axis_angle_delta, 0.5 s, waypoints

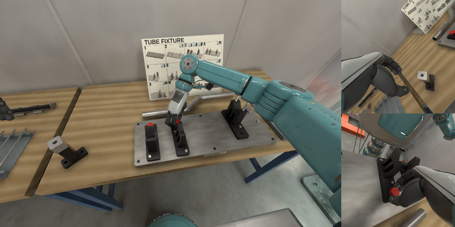R 483 -95 913, 1 0 -100, -70 71 -1, 26, tips 15 27 125, 21 67 125, 4 68 125. L 396 360 1098, 0 0 -100, -98 17 0, 47, tips 15 -16 125, 24 -77 126, 6 -78 125. Base. Camera 155 -13 1337, 66 -11 -75, -17 -99 0

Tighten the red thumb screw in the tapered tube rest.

right position: 0.0 0.0 0.1; rotation: -0.03 0.01 1.00 26.2; gripper: 0.5; thumb: 0.4 3.2 -1.2; index: -0.1 -2.0 -0.7; middle: 0.0 -1.0 -0.3
left position: 0.0 0.0 0.0; rotation: -0.97 -0.16 -0.17 0.1; gripper: 4.7; thumb: 0.0 0.1 0.0; index: 0.0 0.0 0.0; middle: 0.0 0.0 0.0
base: 0.0 -0.1 0.0
